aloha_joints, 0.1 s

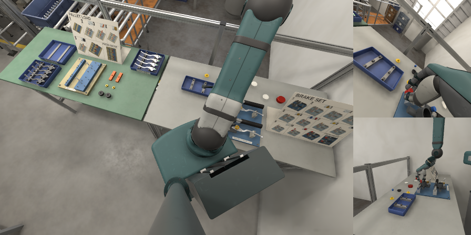R joints 49 39 140 -36 0, 334 -286 167, -1 1 -100, 66 -75 -1, 7, tips 15 35 124, 24 56 125, 6 59 126. Torso joints 857. Base. Head -25 68. Camera -7 149 934, 34 -16 -93, -42 -91 0
[0.847, 0.683, 2.448, -0.625, 0.005, 0.08, 0.015, 0.035, 0.124, 0.024, 0.056, 0.125, 0.006, 0.059, 0.126, 0.857, 0.000, 0.000, 0.000, -0.437, 1.188]

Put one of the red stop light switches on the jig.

[0.955, 0.615, 2.450, -0.504, 0.003, 0.00, 0.015, 0.042, 0.122, 0.023, 0.053, 0.125, 0.006, 0.055, 0.124, 0.857, 0.000, 0.000, 0.000, -0.437, 1.188]
